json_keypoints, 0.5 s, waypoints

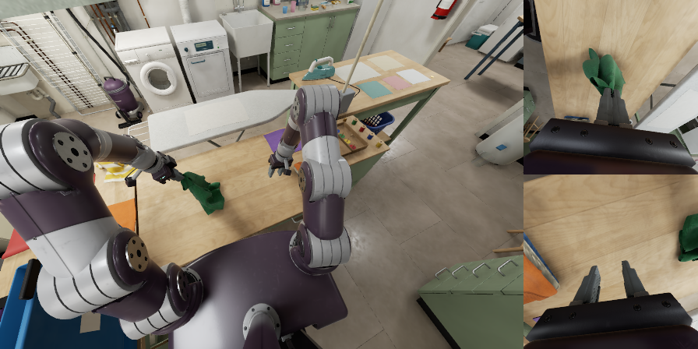R 445 -221 944, 4 20 -98, -3 98 20, 40. L 452 178 1082, 17 -23 -96, 96 24 11, 3. Base. Camera 11 -21 1646, 53 -16 -83, -29 -96 0
{"right": {"points": [440.8, -245.0, 1061.3, 446.0, -250.8, 937.8, 444.3, -191.7, 949.7]}, "left": {"points": [431.1, 206.1, 1196.7, 462.8, 180.7, 1083.2, 440.2, 175.1, 1080.5]}, "base": [0.0, 0.0, 0.000]}

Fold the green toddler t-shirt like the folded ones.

{"right": {"points": [460.6, -204.4, 1053.2, 477.6, -202.7, 930.3, 453.7, -145.7, 944.1]}, "left": {"points": [431.0, 206.1, 1196.9, 462.0, 180.5, 1083.3, 440.7, 175.3, 1080.8]}}
